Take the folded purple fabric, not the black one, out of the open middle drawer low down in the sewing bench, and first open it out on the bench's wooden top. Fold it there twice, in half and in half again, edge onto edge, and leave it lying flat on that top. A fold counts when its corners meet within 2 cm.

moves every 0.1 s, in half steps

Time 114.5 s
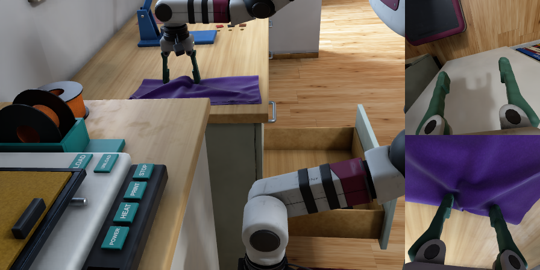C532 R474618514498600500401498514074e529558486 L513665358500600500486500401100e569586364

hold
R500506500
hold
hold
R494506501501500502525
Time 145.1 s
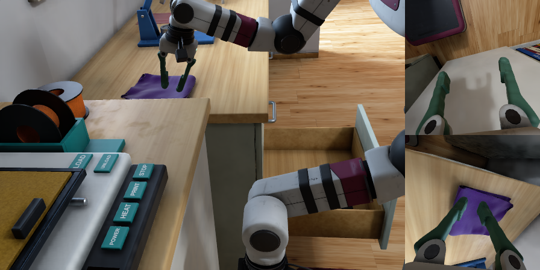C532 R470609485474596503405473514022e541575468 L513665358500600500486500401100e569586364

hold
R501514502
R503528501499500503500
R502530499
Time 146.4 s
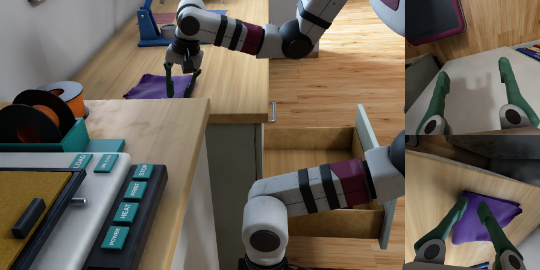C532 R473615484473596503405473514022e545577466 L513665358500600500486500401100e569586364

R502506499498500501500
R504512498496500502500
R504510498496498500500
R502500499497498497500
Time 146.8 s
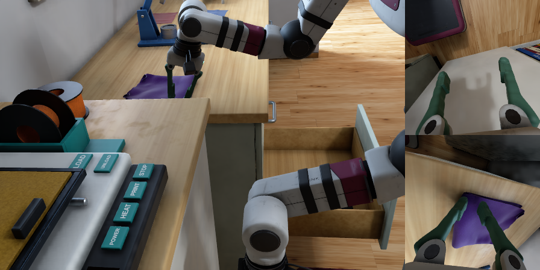C532 R474617484473596501405473514022e546578467 L513665358500600500486500401100e569586364

R501482502497498499500
R500468509
R501470530500500500500
R505480553504502498500
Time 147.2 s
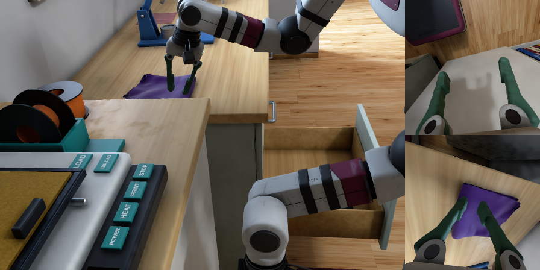C532 R474612487473596500405473513022e545576471 L513665358500600500486500401100e569586364

R506486565504502500500
R505488564504500500500
R507494552
R506498541
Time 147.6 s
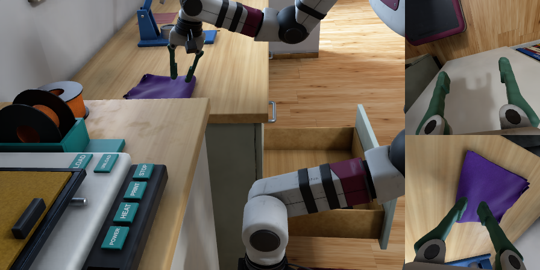C532 R476610501474596503404474513022e546574481 L513665358500600500486500401100e569586364

R504502522
R501502506
hold
R500498500
R502500504
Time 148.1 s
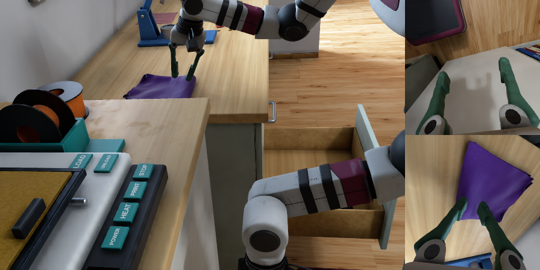C532 R476610503474596503404473513022e547573484 L513665358500600500486500401100e569586364

R503502521503502501500
R506506537
R505512535
R506518526
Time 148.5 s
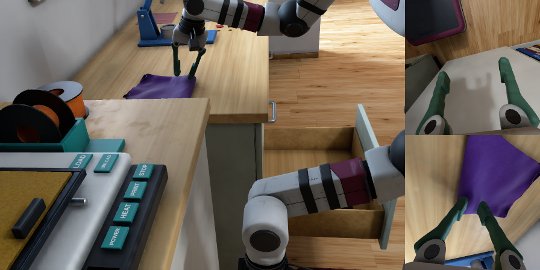C532 R477612510473596504405473514022e548572487 L513665358500600500486500401100e569586364

R500518515500500500500
R498516505
R496512500498500501500
R496512500
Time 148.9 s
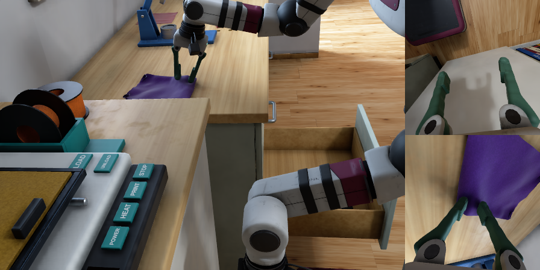C532 R476615511473596503405473514022e548571488 L513665358500600500486500401100e569586364

R496512502
R497510499
R497506499
hold
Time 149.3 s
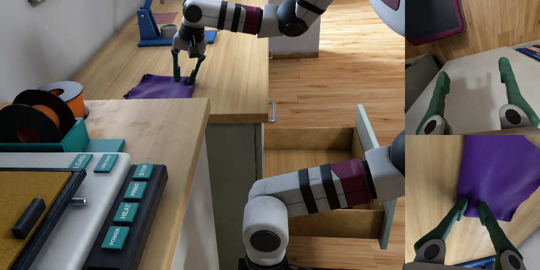C532 R476617511473596503405473514022e547571487 L513665358500600500486500401100e569586364

hold
R500486500498498501500
R496470502499498503500
R483464506502498508500
R467466509501498513500
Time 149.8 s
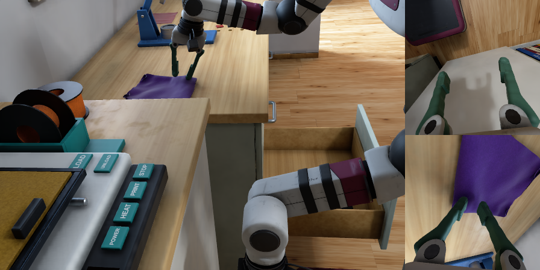C532 R474612512471596503405470513022e547570489 L513665358500600500486500401100e569586364

R448472516502500519500
R433478522503500525500
R429486522505500529500
R432496520504502527500
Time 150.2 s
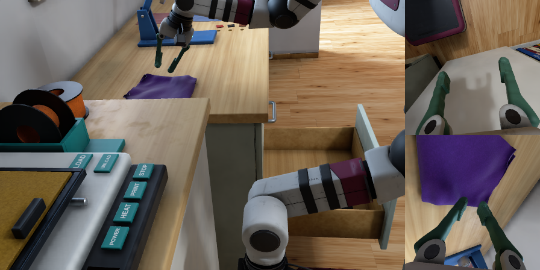C532 R461607516455589505412455512022e542567490 L513665358500600500486500401100e569586364

R438506518503502525500
R441512516505502524500
R457514511503502516500
R476514505502500508500
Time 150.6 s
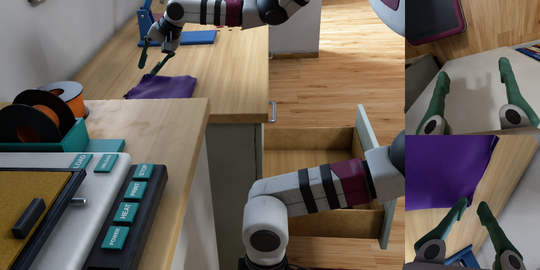C532 R449609520442581507420441512022e536563488 L513665358500600500486500401100e569586364

R489508501
R497502499
hold
hold
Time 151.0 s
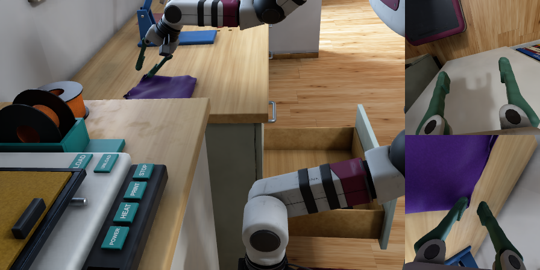C532 R448610520441580507421440511022e535563488 L513665358500600500486500401100e569586364

R498512501
R495520504501500502500
R489516505
R486510504501502502500
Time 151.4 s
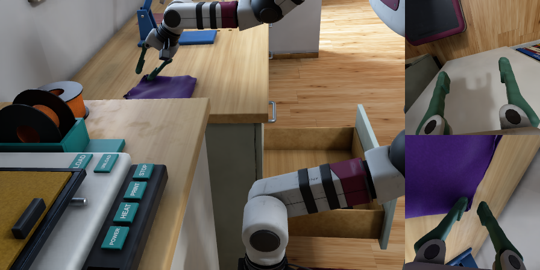C532 R446613521440580508421440511022e533561487 L513665358500600500486500401100e569586364

R486506502502504504500
R488506503504504505500
R490504502
R496502500502502499500
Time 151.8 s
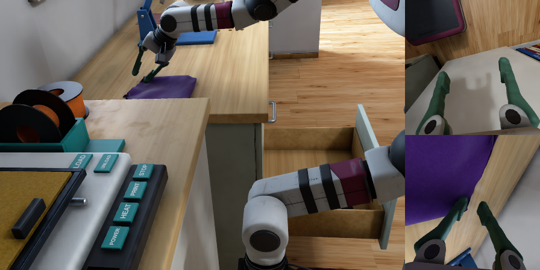C532 R444614521438578510423438512022e530559485 L513665358500600500486500401100e569586364

R500484500502502495500
R504466494503502492500
R503468468499500489500
R500480438496496486500
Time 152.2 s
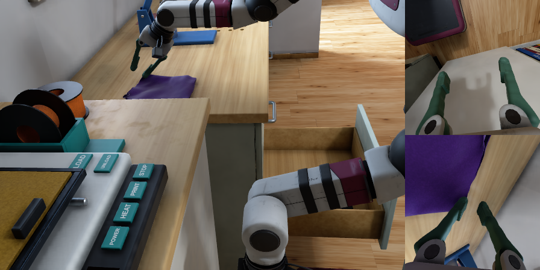C532 R444609518443581511420442512022e530560484 L513665358500600500486500401100e569586364

R495490418494496487500
R495496408495496489500
R494500412496496491500
R497502427496498495500
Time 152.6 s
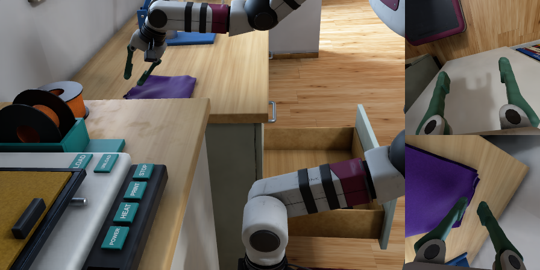C532 R443608500450586507415449512022e528563475 L513665358500600500486500401100e569586364

R498504448498500496500
R499508470
R498506486500500500500
hold
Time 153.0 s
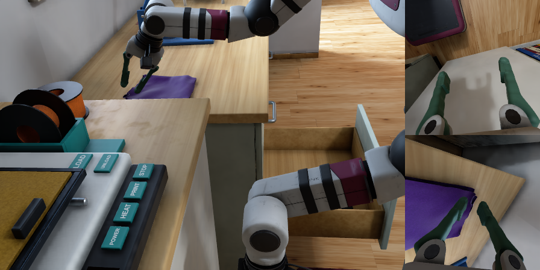C532 R442609492451587507414450512022e528564470 L513665358500600500486500401100e569586364

hold
hold
R487504501499500503500
R473510504500500504500
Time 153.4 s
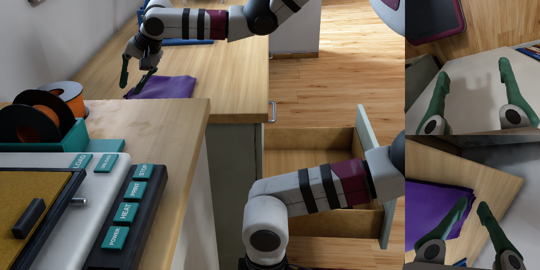C532 R441610492450586506414450512022e527563470 L513665358500600500486500401100e569586364

R469512505
R473512504
R479510503501500502500
R485510500
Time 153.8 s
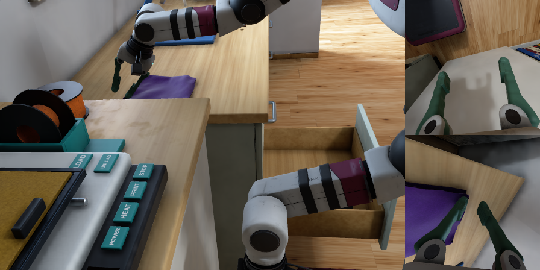C532 R435613493449586507415448512022e521556469 L513665358500600500486500401100e569586364

R489508496
R492506493
R495504494499500498500
R498502492
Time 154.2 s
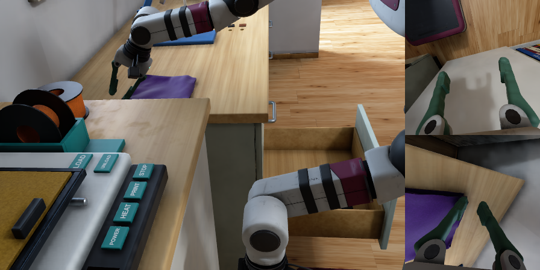C532 R433614492449586506415449512022e517551468 L513665358500600500486500401100e569586364

R500502491501500497500
R502504490501500497500
hold
R502502499499500498500
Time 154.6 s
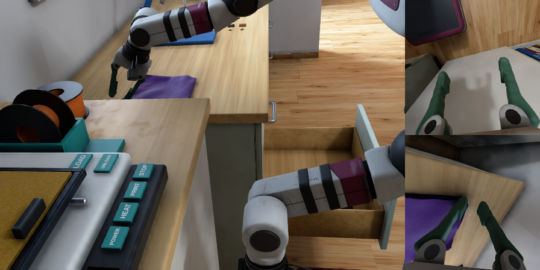C532 R433615490450587507414450512022e516551467 L513665358500600500486500401100e569586364

hold
hold
R500502500499500507500
R498502501498500514500
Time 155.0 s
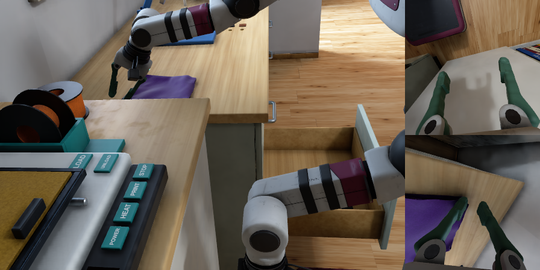C532 R433615490448585506416448512022e517552467 L513665358500600500486500401100e569586364

R503490501499498512500
R511476504499498503500
R530470512501500493500
R543474517502502486500
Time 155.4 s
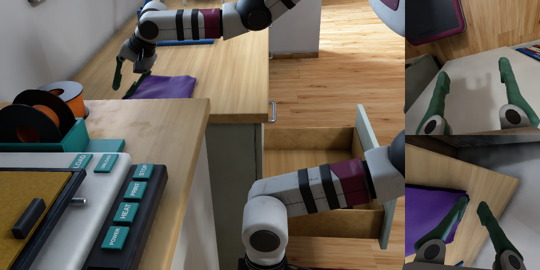C532 R438610492448585506416448512022e524560470 L513665358500600500486500401100e569586364

R538482515
R525488511
R513494505
hold
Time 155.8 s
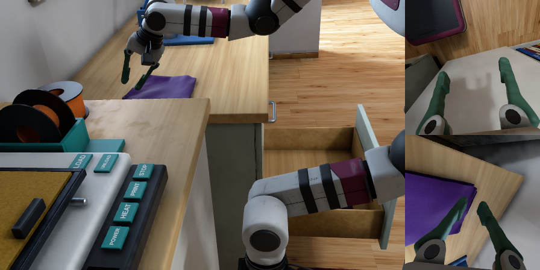C532 R443608494450587506414450512022e528564472 L513665358500600500486500401100e569586364

R500502500
hold
R506500499499500498500
R540502497499500487500
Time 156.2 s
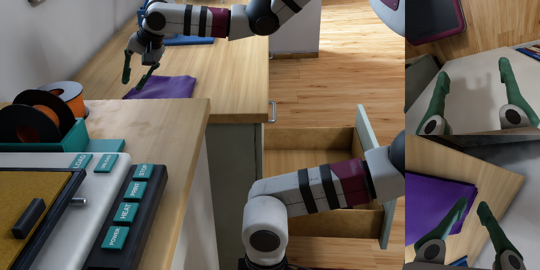C532 R443608494451587506414451512022e528564472 L513665358500600500486500401100e569586364

R577506495498500477500
R592506495498500472500
R592508495498500472500
R581514493498500477500
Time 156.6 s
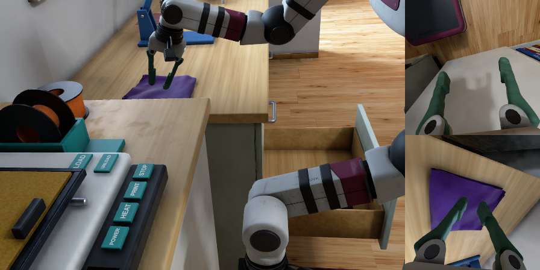C532 R463609492469595505406469513022e536570473 L513665358500600500486500401100e569586364

R564520495498500481500
R536522497498502490500
R514522498497502499500
R505516497
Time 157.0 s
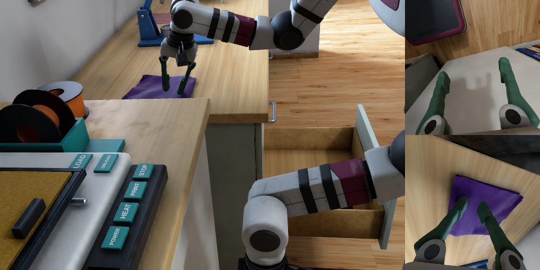C532 R470614491474596503405474514022e542574473 L513665358500600500486500401100e569586364

R507510497
R509506496
R509504496
hold
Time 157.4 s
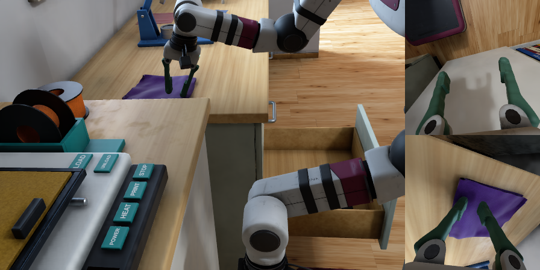C532 R472615491474596503405474514022e543575472 L513665358500600500486500401100e569586364

R502500499
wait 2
R504502498
R507504497
R510504498
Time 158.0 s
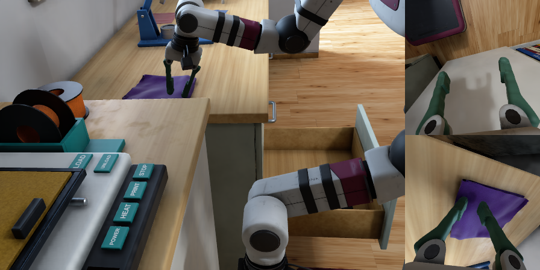C532 R473616490474596503405474514022e544576472 L513665358500600500486500401100e569586364

R510502498
hold
hold
hold
R504502498
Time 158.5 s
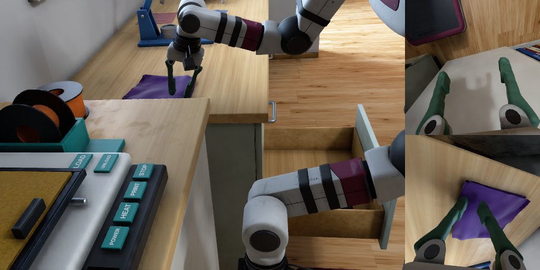C532 R474616490474597503405474514022e545577471 L513665358500600500486500401100e569586364

R505502497498500501500
R506504499
R504502500501500497500
R502492499
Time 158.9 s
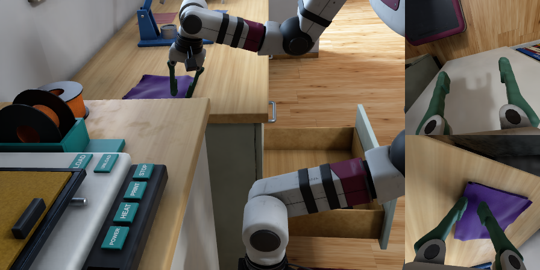C532 R475616490475597503404475514022e546577471 L513665358500600500486500401100e569586364

R497482497501500497500
R487474495
R475470494
R464472490501500502500
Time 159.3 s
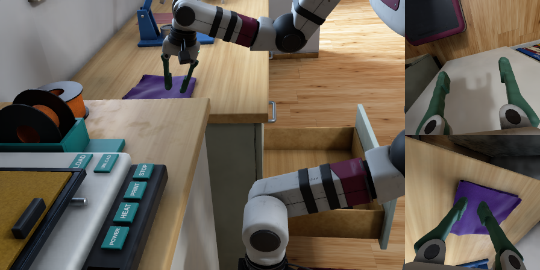C532 R471611489475597504404475514022e542575471 L513665358500600500486500401100e569586364

R464478488500498504500
R473486490
R485494496
hold
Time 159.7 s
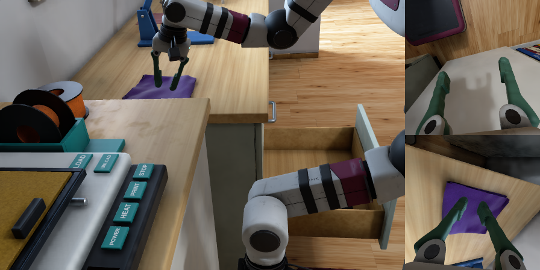C532 R466608487474596503404474513022e537572470 L513665358500600500486500401100e569586364

hold
R500500500
hold
R497500499498502501505
R489496501494512505500
R478494501488522508500
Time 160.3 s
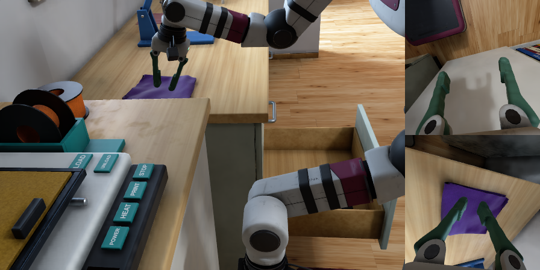C532 R465608487472596502406472517024e537572471 L513665358500600500486500401100e569586364

R476494500485528507500
R474494501485528507500
R473494499484528508500
R476492500484528508500
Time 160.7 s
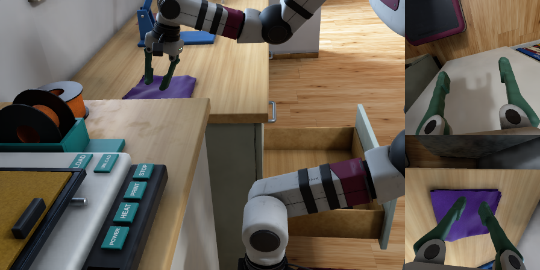C532 R459607487467594498413471540027e535569473 L513665358500600500486500401100e569586364

R476492500486528509500
R476494500486528509500
R473494499484528508500
R474492501484528508500
